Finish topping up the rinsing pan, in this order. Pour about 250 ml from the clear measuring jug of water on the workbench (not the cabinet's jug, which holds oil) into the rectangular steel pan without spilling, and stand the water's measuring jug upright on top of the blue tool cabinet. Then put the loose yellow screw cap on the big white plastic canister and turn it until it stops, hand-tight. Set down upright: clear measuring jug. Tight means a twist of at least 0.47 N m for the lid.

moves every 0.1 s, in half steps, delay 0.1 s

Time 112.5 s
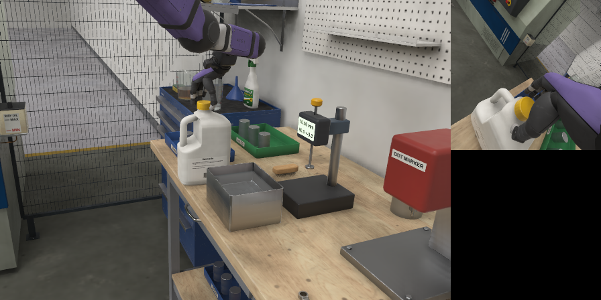C521 R487586572500600497431502572070t515505622i521590622m504591623r488590620l473591603e486524488

R499498502t500504500i500492500m500495500r500497500l500496501
R497496503
Rt500504500i500492500m500495500r500497500
Rt500503500i500492500m500495500r500496500l499501500
Ri500492500m500495500l499502500
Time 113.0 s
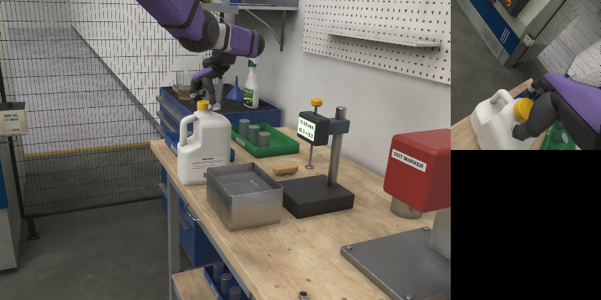C521 R487585572500600497431502572058t515509622i521580623m504585623r488586620l473588604e486524488

Rt500502500m500495500r500496500
Rt500503500i500495500m500495500r500496500l500497501
Rt500504500m500495500r500496500
Rt500504500i500497500m500495500r500495500l500496501
Rt500504500i500502500m500496500r500495500l500496501
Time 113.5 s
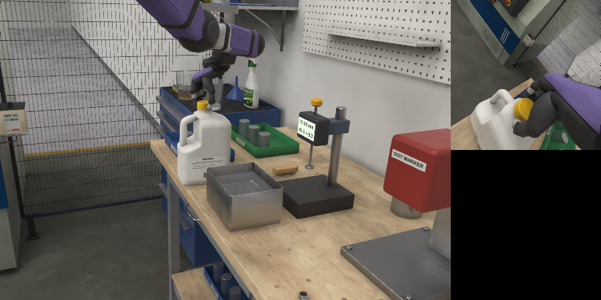C521 R487585572500600497431502572046t515514622i521573623m504577623r488580620l472586605e486524488

Rt500504500m500499500r500495500
Rm500501500r500495500l500499500
Rt500503500r500494500l500499500
Rt500503500i500501500r500494500
Rt500504500r499494500l500501500
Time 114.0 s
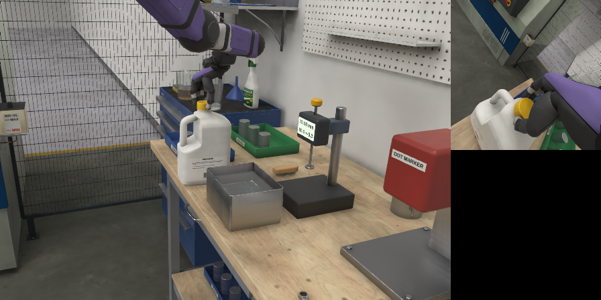C521 R487585572500600497431502572043t515518622i521576623m504578623r488571620l472583606e486524488

Rt500501500r499500500l500501500
Rt501516496i500492499m500495499l500492502
Rt503531489i500483498m500490498l500490502
R500500500500498500500t505541482i499478496m501487497
Rt504539483m501486497
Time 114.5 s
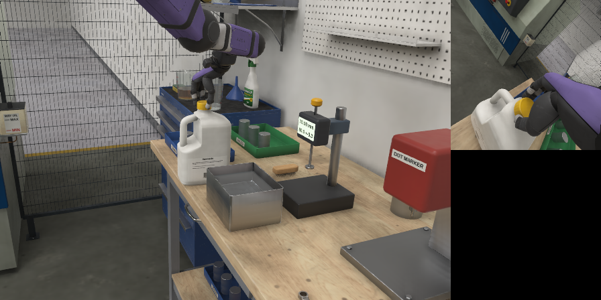C521 R487586572500600497430502572037t516522621i521572623m504577623r487572620l472575608e486523488

Rt504540482i499478495m501483496r501492498l500496500
Ri499477494
hold
Rt503537484i499480495m501485496r501495499
Rt502535485i499482496m501486496r501496499
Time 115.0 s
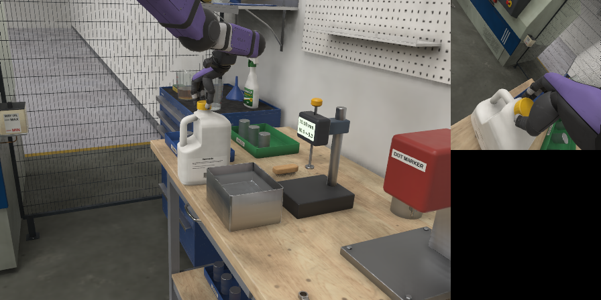C521 R487585572500600497430503571037t516522622i521572623m504576623r488570619l472571608e486523488

hold
Rr500496499
Rt503536485m501487497r500495499
R500506500
R500512500t504539482i499479495m501486496r501494499
R500516500t503541481i499478494
R499518497r501496499
R498520495t501540481r500498499
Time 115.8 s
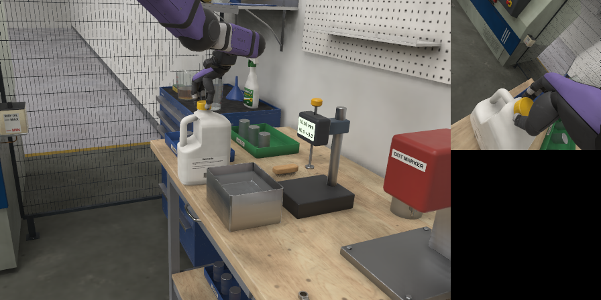C521 R487586572500600497430502571036t520523622i521572623m504576623r487568619l472571608e486523488

hold
Rr500497499
R497518492496502500500
R496518490496506500500
R495520491496510500500
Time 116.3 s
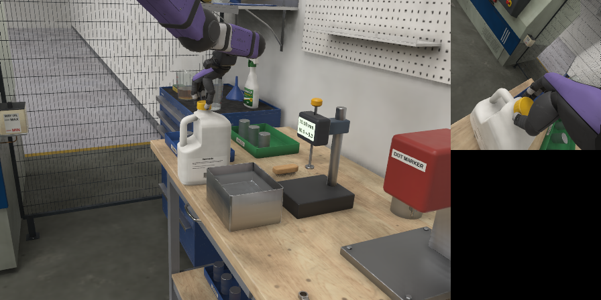C521 R487586572500600497431503572036t520523621i521572623m504576623r487568619l472571608e486524488

R495520491497514501500
R495522491497516501500
R495522491496516500500
R493522491496516500500
R493522491497516501500
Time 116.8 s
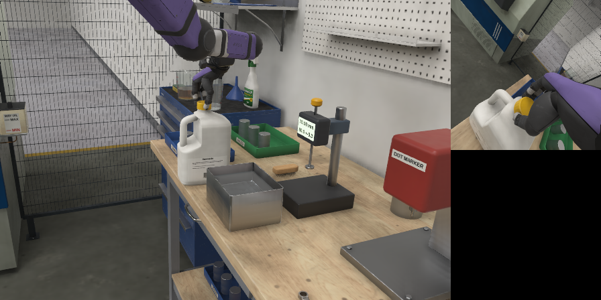C521 R487586572499600496440503580036t520523621i521572623m503576623r487568619l472571608e483530484

R493522491497516501500
R493524491496516500500
R493524491496516500500
R491524490496516500500
R491522490495516502500
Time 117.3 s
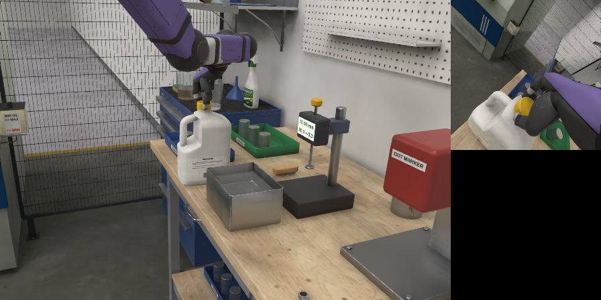C521 R487586572499600496452502588036t518523621i521572623m503576623r487569619l472571608e479535480

R493524491495516502500
R492524492497518501500
R490524492497518501500
R491524490495516502500
R493524491495516502500
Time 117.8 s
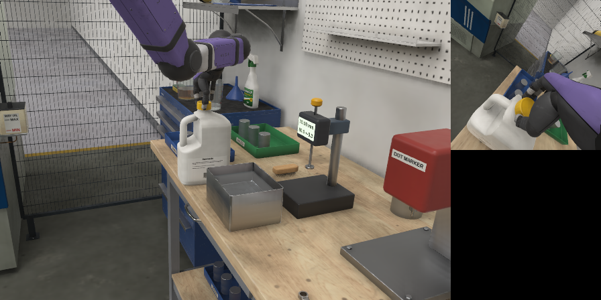C521 R486586572497600496466502594037t515522621i521571622m504577623r487570619l472571608e476539477

R492524492497518503500
R492524492497518501500
R492524492496518500500
R493524491495516502500
R493524491495516502500
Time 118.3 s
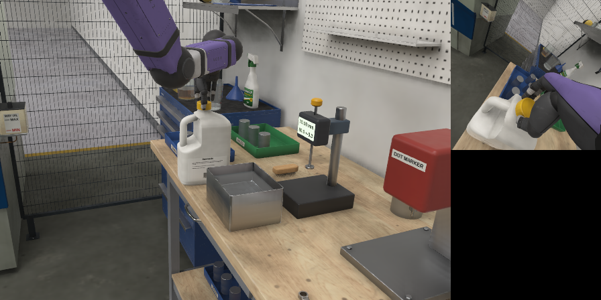C521 R485586572497600497479503598037t511522621i521570622m504577623r487571619l472571608e472543474

R493524491497514503500
R494524489497510503500
Rt509541482m500485496r501494499
R496524490495506502500
R496524490495508502500
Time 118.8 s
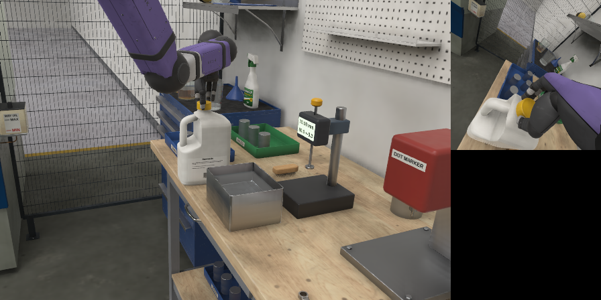C521 R485586572496600497487502599036t510522621i521570622m504577623r487573619l472571608e470545472

R496526490496510500500
R496526490496512500500
R496524490495516502500
R496526490497518503500
R496526490497518503500
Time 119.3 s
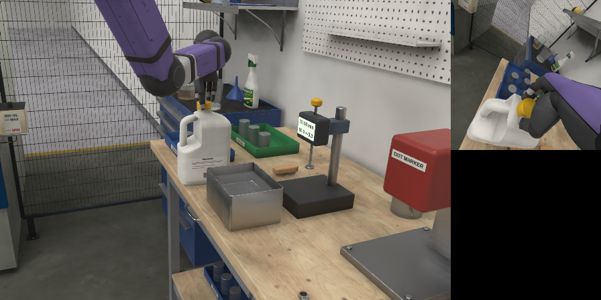C521 R484586572495600497496502600035t507522620i521568622m504577623r487574620l472571608e467547470

R496526490495514502500r501493499
R498526490495510502500
R498524488495508502500
R497526488495508502500
R496526490495508502500
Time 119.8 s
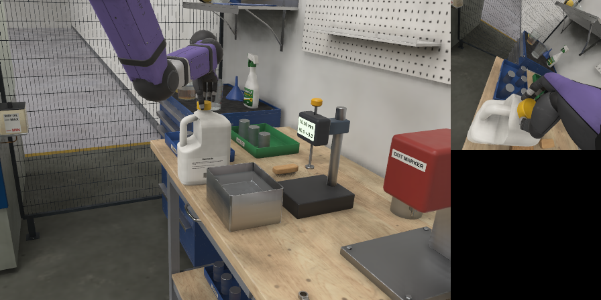C521 R484586572495600498504502600035t505523620i521568622m505577623r487575620l472571608e464549468

R498526488495508502500r501493499
R498526488494508504500
R498526488494508504500
R497526488495508502500
R497526488495510502500
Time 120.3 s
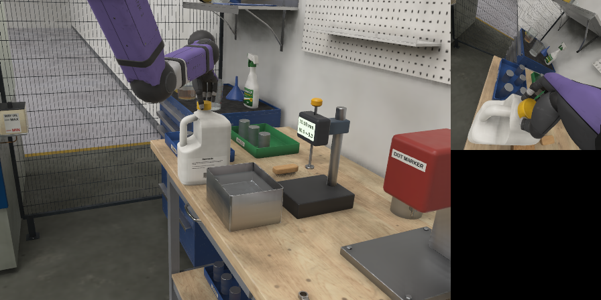C521 R484586572495600498509502600034t504523620i521567622m505577623r487576620l472571608e463549468

R498528488495510502500
R498528488497510503500r500493499
R497528488497512503500
R496526490494516504500
R498526490494518504500
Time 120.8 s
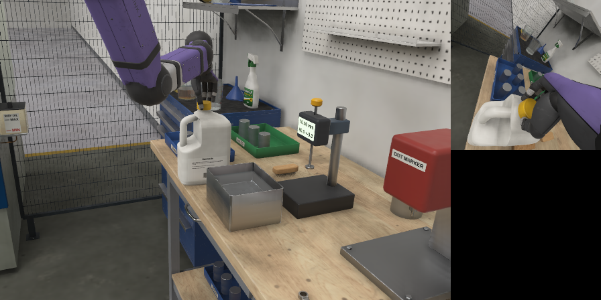C521 R483586572495600500516501599033t502523619i521566622m505578623r487577620l472571608e460551466

R498528490495518502500
R498528488495516502500
R497528488495512502500t517539484i499485496r501493499
R498528488495510502500
R498528488494510504500
